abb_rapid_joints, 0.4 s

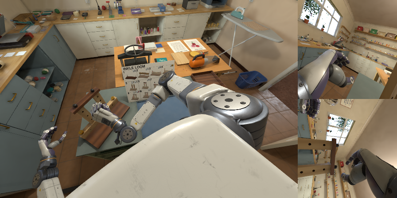R joints 56 25 -111 119 -56 -91 46, 478 -6 1153, 95 -24 -18, 30 78 54, 19, tips 15 23 124, 16 70 126, 7 44 74, -10 40 66, -21 39 59. L joints -3 13 9 81 -53 31 122, 573 267 1008, 62 -73 -29, -76 -47 -46, 44, tips 15 -17 124, 21 -76 125, 4 -76 125, -13 -77 121, -28 -79 109. Torso joints 910. Base. Camera 107 -44 1610, 45 -34 -83, -61 -79 0
T_ROB_R: MoveAbsJ [55.9,25.0,-111.5,118.6,-56.1,-91.0,46.0], vmax, fine, tool0;
T_ROB_R: g_MoveTo 18.6;
T_ROB_R: Set_thumb [14.7,23.4,124.4];
T_ROB_R: Set_index [15.5,70.0,125.6];
T_ROB_R: Set_middle [6.7,44.0,74.2];
T_ROB_R: Set_ring [-9.5,40.2,65.6];
T_ROB_R: Set_little [-21.0,38.8,59.4];
T_ROB_L: MoveAbsJ [-3.4,13.0,8.7,80.9,-53.1,30.7,122.3], vmax, fine, tool0;
T_ROB_L: g_MoveTo 43.7;
T_ROB_L: Set_thumb [14.9,-17.5,124.3];
T_ROB_L: Set_index [20.7,-75.9,125.5];
T_ROB_L: Set_middle [3.8,-76.5,125.0];
T_ROB_L: Set_ring [-12.7,-76.9,121.3];
T_ROB_L: Set_little [-27.5,-79.4,108.8];
Set_torso [910.4];
Set_base [0.0,0.0,0.0];

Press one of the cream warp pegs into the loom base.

T_ROB_R: MoveAbsJ [48.6,38.8,-115.2,128.1,-63.5,-97.3,43.1], vmax, fine, tool0;
T_ROB_R: g_MoveTo 18.5;
T_ROB_R: Set_index [15.5,69.9,125.5];
T_ROB_R: Set_middle [6.6,44.0,74.3];
T_ROB_R: Set_ring [-9.6,40.3,65.6];
T_ROB_R: Set_little [-20.7,38.7,59.4];
T_ROB_L: MoveAbsJ [-5.9,20.6,-9.1,87.9,-50.4,20.7,150.6], vmax, fine, tool0;
T_ROB_L: g_MoveTo 43.8;
T_ROB_L: Set_thumb [15.0,-17.3,124.3];
T_ROB_L: Set_index [20.6,-76.0,125.5];
T_ROB_L: Set_middle [3.8,-76.4,125.0];
T_ROB_L: Set_ring [-12.8,-77.4,121.2];
T_ROB_L: Set_little [-27.8,-79.9,109.6];
Set_base [0.1,0.1,0.0];
